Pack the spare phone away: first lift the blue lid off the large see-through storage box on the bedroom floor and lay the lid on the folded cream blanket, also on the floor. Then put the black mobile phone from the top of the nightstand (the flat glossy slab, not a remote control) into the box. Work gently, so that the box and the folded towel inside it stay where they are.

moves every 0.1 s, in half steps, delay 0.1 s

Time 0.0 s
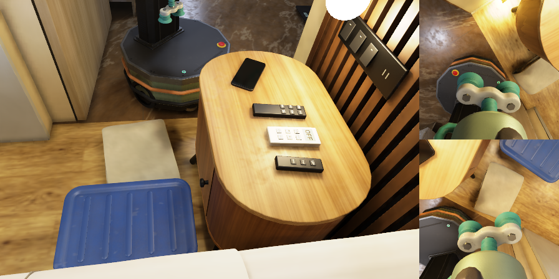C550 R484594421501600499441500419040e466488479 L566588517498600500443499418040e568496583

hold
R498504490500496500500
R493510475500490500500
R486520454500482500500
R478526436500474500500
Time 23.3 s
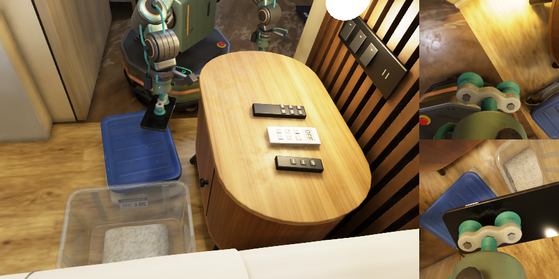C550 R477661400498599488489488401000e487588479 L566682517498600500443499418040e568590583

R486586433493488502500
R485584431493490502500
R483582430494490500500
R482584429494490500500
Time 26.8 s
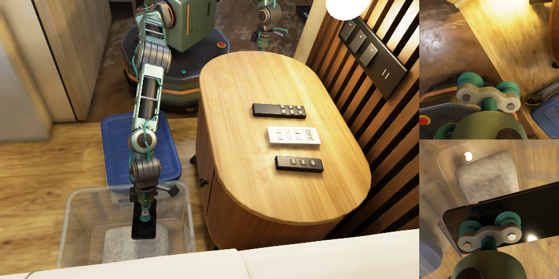C550 R468731357495598480510480402000e468645438 L566682517498600500443499418040e568590583

R499598501
R497594500
R496578499
R499558499
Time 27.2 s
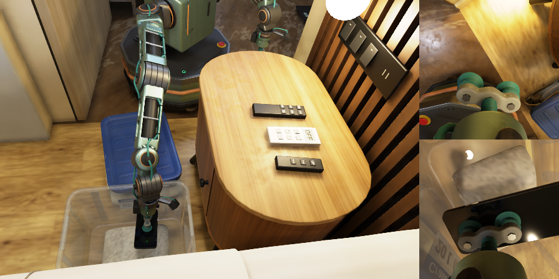C550 R467751357495598480509481402000e466663438 L566682517498600500443499418040e568590583

R501536499
R500524500
R500510500
hold
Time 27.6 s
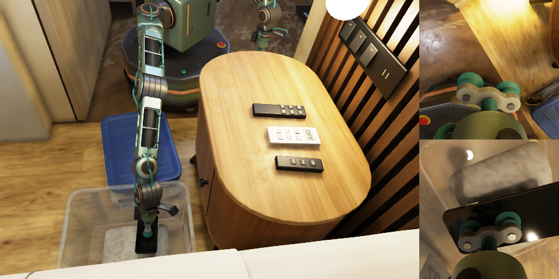C550 R467759357495598480509480402000e464670438 L566682517498600500443499418040e568590583

hold
hold
hold
R501498499
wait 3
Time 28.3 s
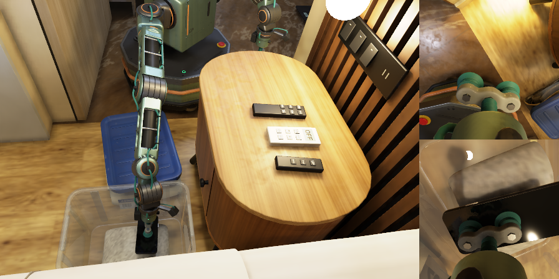C550 R467759357495598480509480402000e464670438 L566682517498600500443499418040e568590583

R500502500
R500506500
R500508500
R499510499
R499510499
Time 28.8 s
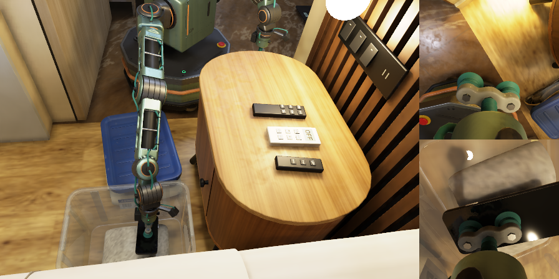C550 R467761357495598480509480402000e464673439 L566682517498600500443499418040e568590583

R500510500
R500508500
R500508500
R500506500
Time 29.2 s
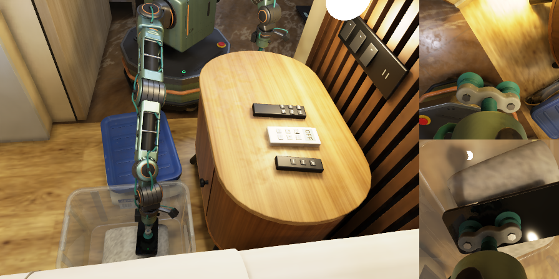C550 R467763357495598480509480402000e463676439 L566682517498600500443499418040e568590583

hold
R500498500
hold
hold
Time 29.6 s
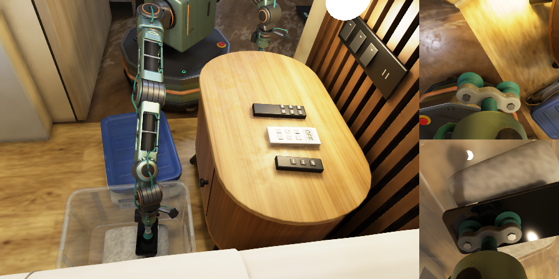C550 R467762357495598480509480402000e463676439 L566682517498600500443499418040e568590583

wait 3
R501498499500500500530
R500496500
R500486500
R501474499
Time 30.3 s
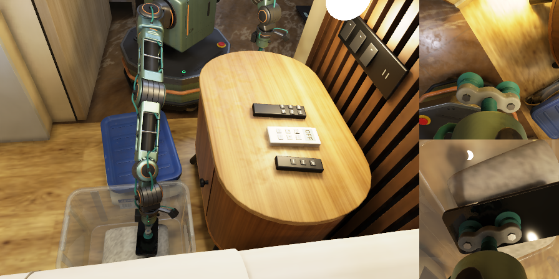C550 R467762357495598480509480402040e464674439 L566682517498600500443499418040e568590583

R501458499
R501444499
R501422499
R503408500
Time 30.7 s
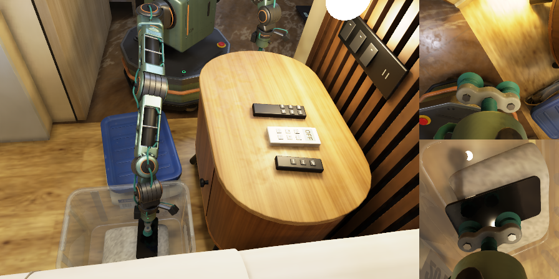C550 R468750357495598479509480402040e466661437 L566682517498600500443499418040e568590583

R504400501
R504400504
R500398506
R497396506
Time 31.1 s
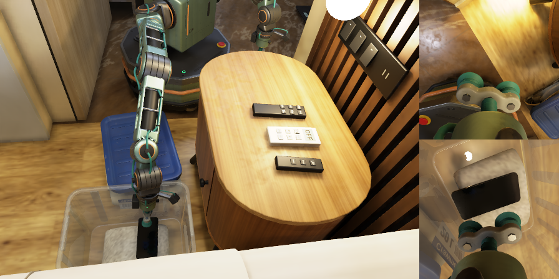C550 R468729357496598479509480403040e469641439 L566682517498600500443499418040e568590583

R496396504
R497398503
R499406499
R501418496
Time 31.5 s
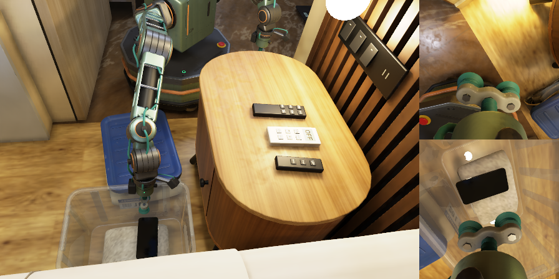C550 R467711358496598479509480402040e469627443 L566682517498600500443499418040e568590583

R501438496
R500454497
R501476499
hold
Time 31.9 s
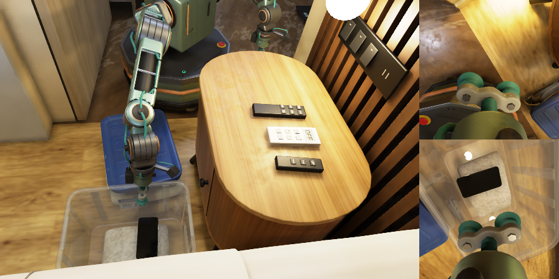C550 R467699357495598479509480402040e468622444 L566682517498600500443499418040e568590583

R500500500
hold
hold
hold
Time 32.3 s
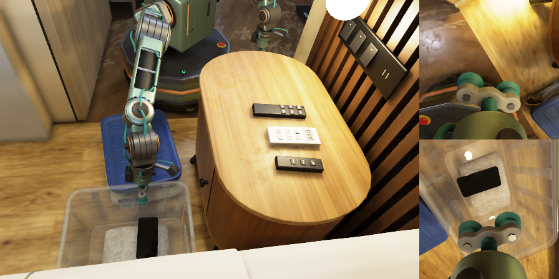C550 R468698357495598480509480402040e468622444 L566682517498600500443499418040e568590583

hold
R499500501
hold
hold
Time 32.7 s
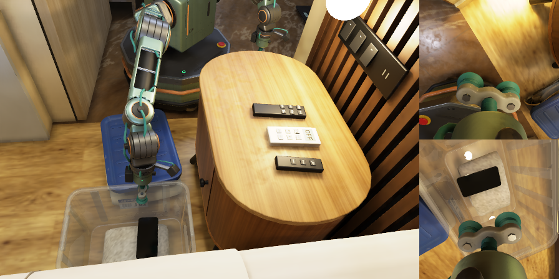C550 R467698357495598480509480402040e468622444 L566682517498600500443499418040e568590583

hold
hold
hold
hold
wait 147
done
